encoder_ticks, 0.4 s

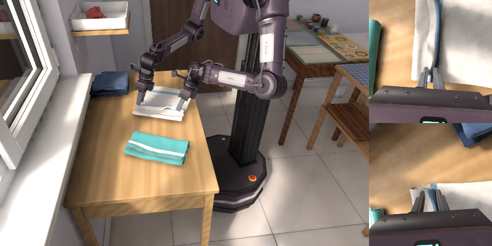R joints 9 11 -32 88 -18 -73 88, 498 -74 805, 30 1 -95, -58 -79 -20, 27. L joints 12 36 -73 110 4 -69 35, 339 42 804, 41 -7 -91, -58 -79 -20, 12. Torso joints 823. Base. Camera 707 1033 1577, -29 -72 -64, -93 37 0
2149,2173,1690,3044,1846,1218,3045,27,2184,2454,1214,3305,2093,1259,2450,12,823,0,0,2048

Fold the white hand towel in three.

2185,2151,1673,3018,1845,1136,3040,55,2068,2435,1391,3325,1943,1298,2469,55,823,0,0,2048
